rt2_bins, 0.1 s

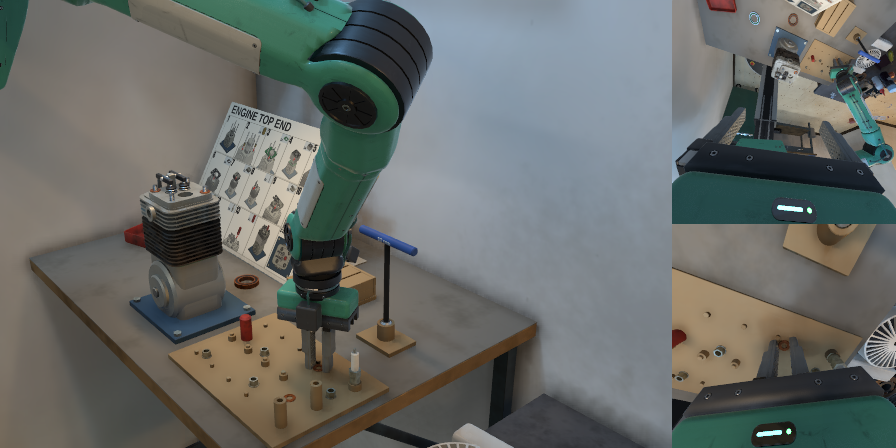R 373 -404 13, 0 0 -100, 28 -96 0, 17. L 603 -61 558, -55 -7 -83, -1 -100 9, 110. Base. Camera -347 -987 610, 74 56 -38, 60 -80 -1

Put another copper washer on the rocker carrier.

0 128 131 135 128 128 128 225 128 128 128 128 128 128 0 128 128 128
